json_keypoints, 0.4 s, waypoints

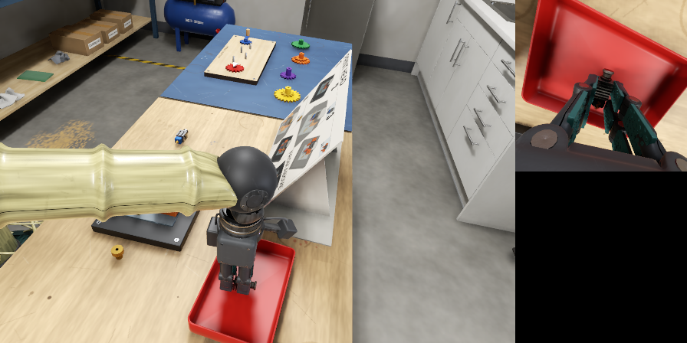R 896 46 45, 0 0 -100, 26 -96 0, 21. Camera 1025 -255 573, -26 71 -65, 91 41 8
{"arm": {"points": [895.8, 45.9, 164.5, 890.5, 65.8, 44.6, 901.2, 26.5, 44.5]}}

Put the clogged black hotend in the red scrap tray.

{"arm": {"points": [895.7, 45.9, 162.5, 891.7, 61.5, 42.6, 900.0, 30.9, 42.5]}}
